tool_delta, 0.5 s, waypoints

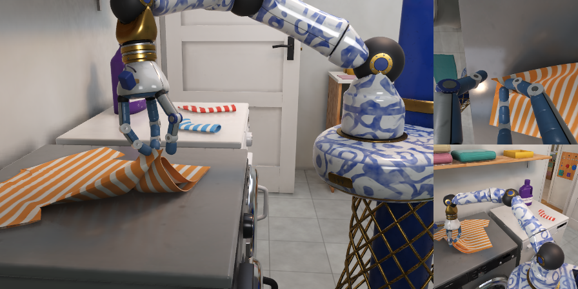R -118 215 723, 11 98 -18, -81 19 56, 25, tips 0 -45 147, 9 2 145, -8 1 144. Camera 1181, 0 28 96, 100 1 0

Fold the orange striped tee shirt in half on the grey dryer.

R442537453529522436485t500500500i492498497m507500498
